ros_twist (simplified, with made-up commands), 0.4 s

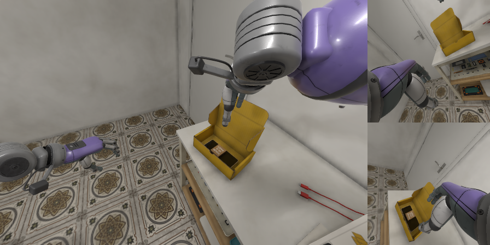R 481 -86 1086, 6 -2 -100, 97 -24 7, 63, tips 15 8 125, 21 85 125, 4 86 126, -13 86 122. L 430 294 888, 21 -15 -97, -79 55 -26, 56, tips 15 -12 125, 21 -82 125, 4 -83 126, -13 -82 122. Base. Camera 175 9 1313, 74 6 -67, 8 -100 0

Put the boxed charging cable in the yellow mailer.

right_twist: {linear: {x: -0.001, y: 0.001, z: 0.001}, angular: {x: 0.00, y: 0.00, z: 0.00}}
right_gripper: {position: 0.063}
right_thumb: {thumb_x: 0.000, thumb_y: 0.000, thumb_z: 0.000}
right_index: {index_x: 0.000, index_y: 0.000, index_z: 0.000}
right_middle: {middle_x: 0.000, middle_y: 0.000, middle_z: 0.000}
right_ring: {ring_x: 0.000, ring_y: 0.000, ring_z: 0.000}
left_twist: {linear: {x: 0.000, y: 0.000, z: 0.000}, angular: {x: 0.00, y: 0.00, z: 0.00}}
left_gripper: {position: 0.056}
left_thumb: {thumb_x: 0.000, thumb_y: 0.000, thumb_z: 0.000}
left_index: {index_x: 0.000, index_y: 0.000, index_z: 0.000}
left_middle: {middle_x: 0.000, middle_y: 0.000, middle_z: 0.000}
left_ring: {ring_x: 0.000, ring_y: 0.000, ring_z: 0.000}
cmd_vel: {linear: {x: -0.141, y: -0.083}, angular: {z: 0.004}}
